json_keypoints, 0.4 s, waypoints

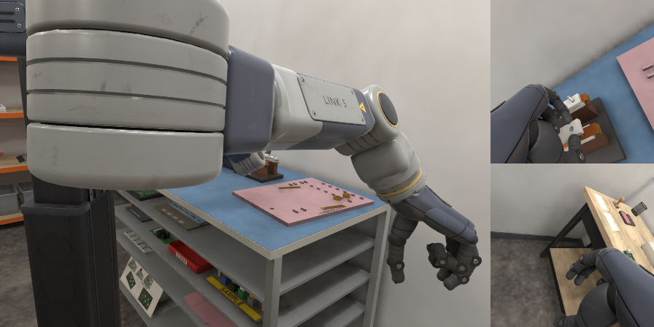R 492 -240 175, 1 0 -100, 100 0 1, 49, tips 15 14 125, 24 79 126, 6 78 125, -10 40 66, -21 40 60. L 302 728 104, 3 4 -100, -67 -74 -5, 8, tips 18 -31 106, 18 -62 108, 7 -45 62, -10 -43 56, -22 -42 51. Base. Camera 251 -658 428, -2 97 -25, 100 3 4
{"right": {"points": [491.8, -239.4, 295.0, 457.9, -239.9, 174.8, 527.0, -239.9, 175.2], "thumb": [15.0, 14.4, 124.5], "index": [23.9, 78.7, 125.6], "middle": [5.9, 78.4, 125.4], "ring": [-10.2, 39.8, 66.5], "little": [-21.2, 39.6, 59.7]}, "left": {"points": [298.5, 722.9, 224.1, 293.0, 717.6, 103.6, 311.4, 738.2, 105.0], "thumb": [17.7, -31.1, 106.1], "index": [17.8, -62.2, 107.7], "middle": [6.6, -45.3, 62.4], "ring": [-10.3, -43.0, 55.5], "little": [-22.1, -42.2, 50.8]}, "base": [0.0, 0.0, 0.000]}

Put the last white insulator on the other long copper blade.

{"right": {"points": [492.1, -239.3, 294.9, 458.1, -239.8, 174.8, 527.2, -239.9, 175.1], "thumb": [15.1, 14.2, 124.5], "middle": [5.8, 77.5, 125.4], "ring": [-10.3, 39.9, 66.4], "little": [-21.7, 39.6, 59.1]}, "left": {"points": [299.5, 722.2, 222.1, 296.5, 719.7, 101.7, 309.8, 734.6, 102.7], "thumb": [16.9, -35.4, 104.1], "index": [19.0, -55.8, 104.6], "middle": [6.6, -44.5, 62.9], "ring": [-10.7, -42.5, 56.1], "little": [-21.7, -42.2, 50.8]}, "base": [0.0, -0.1, 0.000]}
